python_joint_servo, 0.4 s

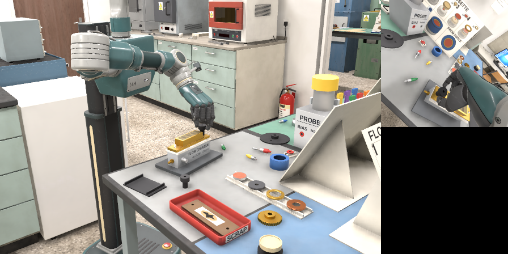R joints 110 42 -109 133 -120 81 -79, 450 -66 111, 0 0 -100, 100 -9 0, 16, tips 16 26 124, 15 70 125, 6 45 70, -9 41 62, -22 40 56. Torso joints 656. Base. Camera 1084 -1032 524, -54 77 -34, 82 57 -2
arm.servo_j([1.923, 0.733, -1.905, 2.328, -2.099, 1.414, -1.377])
arm.gripper.move(0.016)
arm.move_thumb(0.016, 0.026, 0.124)
arm.move_index(0.015, 0.070, 0.125)
arm.move_middle(0.006, 0.045, 0.070)
arm.move_ring(-0.009, 0.041, 0.062)
arm.move_little(-0.022, 0.040, 0.056)
torso.move(0.656)
base.move(0.000, 0.000, 0.000)

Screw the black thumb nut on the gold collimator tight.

arm.gripper.move(0.006)
arm.move_thumb(-0.003, 0.034, 0.125)
arm.move_index(0.033, 0.062, 0.125)
arm.move_middle(0.006, 0.044, 0.069)
arm.move_ring(-0.010, 0.041, 0.062)
arm.move_little(-0.021, 0.041, 0.055)
